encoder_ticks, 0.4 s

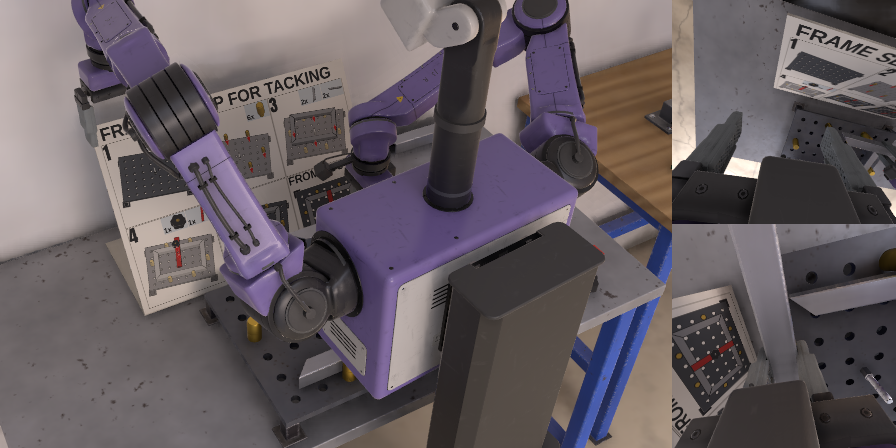R joints 122 36 55 130 80 75 -22, 356 -103 128, 0 -1 -100, -99 10 -1, 30. L joints 161 18 13 85 8 -95 40, 519 275 376, 0 0 -100, 0 -100 0, 94. Torso joints 750. Base. Camera -631 675 1226, 61 -44 -66, -56 -83 3
3431,2457,2679,3525,2957,2907,1800,30,3879,2249,2194,3020,2134,966,2499,94,750,0,0,2048

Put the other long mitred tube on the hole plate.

3364,2265,2778,3438,2984,2903,1913,20,3880,2250,2194,3021,2134,967,2499,94,750,0,0,2048
